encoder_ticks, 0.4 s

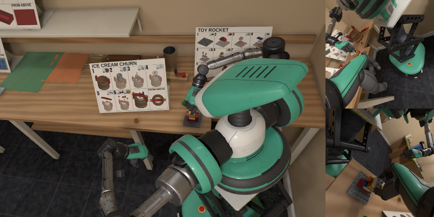R joints 100 53 -101 117 124 -56 -86, 375 -48 90, 15 21 -97, -64 76 7, 14, tips 15 27 124, 15 66 125, 7 45 62, -10 43 56, -22 42 51. L joints 60 110 -61 129 133 -74 -94, 275 316 121, 0 0 -100, 26 97 0, 29, tips 15 -16 124, 15 -77 125, 6 -43 74, -10 -40 66, -22 -39 59. Torso joints 203. Base. Camera -188 397 1076, 54 -27 -79, -58 -81 -12
3185,2655,903,3379,3457,1414,1073,14,15,27,124,15,66,125,7,45,62,-10,43,56,-22,42,51,2729,3304,1359,3518,3563,1207,978,29,15,-16,124,15,-77,125,6,-43,74,-10,-40,66,-22,-39,59,203,0,0,2048

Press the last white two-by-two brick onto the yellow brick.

3169,2646,896,3373,3445,1427,1068,0,19,63,108,22,31,108,7,44,63,-11,43,55,-21,42,51,2729,3302,1360,3515,3563,1205,978,30,15,-16,124,15,-77,125,6,-44,73,-10,-40,66,-21,-39,59,203,0,0,2048
